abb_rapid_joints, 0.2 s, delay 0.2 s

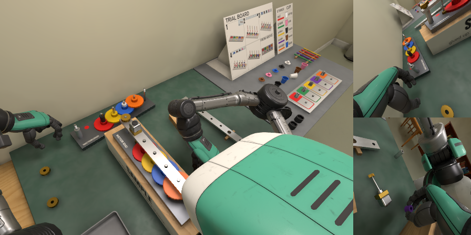R joints 117 38 -79 114 140 -110 -123, 344 -81 56, -13 25 -96, -89 -45 0, 10, tips 15 33 125, 24 60 126, 6 57 125, -10 42 58, -22 41 53. L joints 114 30 -65 35 104 -94 -66, 708 249 69, 0 0 -100, -25 97 0, 33, tips 15 -22 125, 24 -70 125, 7 -71 126, -10 -40 66, -21 -39 59. Torso joints 83. Base. Camera 201 189 621, 48 -46 -75, -62 -78 8
T_ROB_R: MoveAbsJ [116.7,37.9,-79.4,114.5,140.4,-110.1,-123.4], vmax, fine, tool0;
T_ROB_R: g_MoveTo 10.4;
T_ROB_R: Set_thumb [15.1,33.0,124.6];
T_ROB_R: Set_index [23.9,59.8,125.8];
T_ROB_R: Set_middle [6.5,57.0,124.9];
T_ROB_R: Set_ring [-9.6,42.4,58.4];
T_ROB_R: Set_little [-21.5,41.0,52.6];
T_ROB_L: MoveAbsJ [114.3,29.7,-65.1,35.4,104.3,-93.6,-66.0], vmax, fine, tool0;
T_ROB_L: g_MoveTo 32.8;
T_ROB_L: Set_thumb [15.0,-22.5,124.9];
T_ROB_L: Set_index [23.8,-70.0,125.3];
T_ROB_L: Set_middle [6.7,-70.6,125.6];
T_ROB_L: Set_ring [-10.0,-39.8,66.2];
T_ROB_L: Set_little [-20.9,-38.9,59.3];
Set_torso [82.5];
Set_base [0.0,0.0,0.0];

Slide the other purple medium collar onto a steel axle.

T_ROB_R: MoveAbsJ [119.0,41.8,-79.0,112.0,142.6,-110.5,-119.6], vmax, fine, tool0;
T_ROB_R: g_MoveTo 0.0;
T_ROB_R: Set_thumb [16.0,39.3,123.2];
T_ROB_R: Set_index [23.0,55.6,124.6];
T_ROB_R: Set_middle [6.4,54.9,124.0];
T_ROB_R: Set_ring [-9.7,42.5,58.5];
T_ROB_R: Set_little [-20.9,40.2,52.5];
T_ROB_L: MoveAbsJ [113.9,29.5,-65.2,35.0,104.3,-93.4,-66.3], vmax, fine, tool0;
T_ROB_L: g_MoveTo 33.1;
T_ROB_L: Set_thumb [15.2,-22.3,124.8];
T_ROB_L: Set_index [23.8,-69.8,125.3];
T_ROB_L: Set_middle [6.6,-70.6,125.6];
T_ROB_L: Set_ring [-10.1,-39.8,66.1];
T_ROB_L: Set_little [-21.2,-39.3,59.1];
Set_torso [84.3];
Set_base [0.2,0.0,0.0];
